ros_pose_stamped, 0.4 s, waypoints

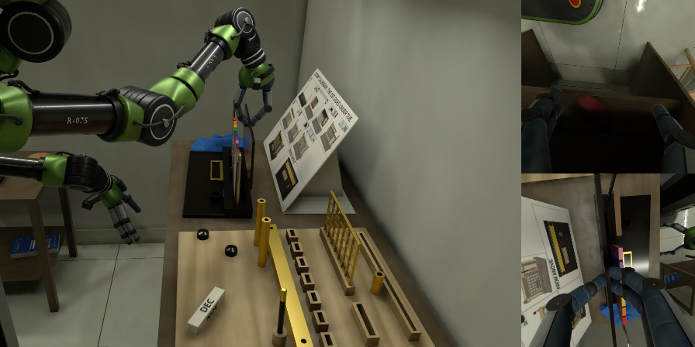R 539 302 994, -10 -5 -99, -99 5 10, 0, tips 0 -9 145, 12 8 146, -12 8 146. L 231 296 682, 48 0 -88, 0 100 -1, 126, tips 0 72 146, 12 -71 147, -12 -71 147. Base. Camera 387 -759 1423, 16 86 -48, 99 -14 7
right_pose: {position: {x: 0.5391, y: 0.3018, z: 0.9944}, orientation: {x: 0.689, y: -0.723, z: -0.017, w: 0.055}}
right_gripper: {position: 0.0005}
right_thumb: {thumb_x: 0.0000, thumb_y: -0.0093, thumb_z: 0.1445}
right_index: {index_x: 0.0115, index_y: 0.0083, index_z: 0.1462}
right_middle: {middle_x: -0.0115, middle_y: 0.0082, middle_z: 0.1462}
left_pose: {position: {x: 0.2311, y: 0.2962, z: 0.6817}, orientation: {x: -0.003, y: 0.969, z: -0.002, w: 0.247}}
left_gripper: {position: 0.1256}
left_thumb: {thumb_x: 0.0000, thumb_y: 0.0719, thumb_z: 0.1456}
left_index: {index_x: 0.0115, index_y: -0.0709, index_z: 0.1467}
left_middle: {middle_x: -0.0115, middle_y: -0.0707, middle_z: 0.1465}
base: {forward: 0.0000, left: 0.0000, turn_left: 0.000}

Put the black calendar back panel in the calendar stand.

right_pose: {position: {x: 0.5265, y: 0.3097, z: 0.9776}, orientation: {x: 0.685, y: -0.726, z: -0.015, w: 0.054}}
right_gripper: {position: 0.0000}
right_thumb: {thumb_x: 0.0000, thumb_y: 0.0069, thumb_z: 0.1364}
right_index: {index_x: 0.0115, index_y: -0.0047, index_z: 0.1403}
right_middle: {middle_x: -0.0115, middle_y: -0.0039, middle_z: 0.1406}
left_pose: {position: {x: 0.2318, y: 0.2959, z: 0.6817}, orientation: {x: -0.003, y: 0.969, z: -0.002, w: 0.247}}
left_gripper: {position: 0.1254}
left_thumb: {thumb_x: 0.0000, thumb_y: 0.0718, thumb_z: 0.1451}
left_index: {index_x: 0.0115, index_y: -0.0703, index_z: 0.1469}
left_middle: {middle_x: -0.0115, middle_y: -0.0705, middle_z: 0.1470}
base: {forward: 0.0000, left: 0.0001, turn_left: 0.000}
